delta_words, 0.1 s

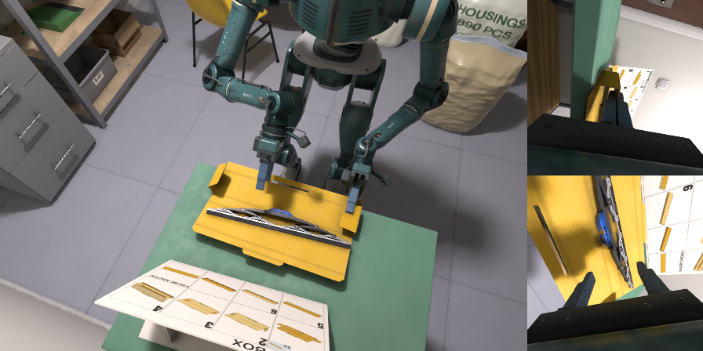R -31 785 426, -23 71 -67, -19 -70 -68, 74. L 201 838 360, -34 1 -94, 0 -100 -1, 1. Base. Camera 871, -3 87 49, 100 4 0

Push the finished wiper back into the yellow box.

R right 12 up 1 near 20 tipaway 5 tipright 2 open 2 L right 0 tipaway 0 close 1 B500500500
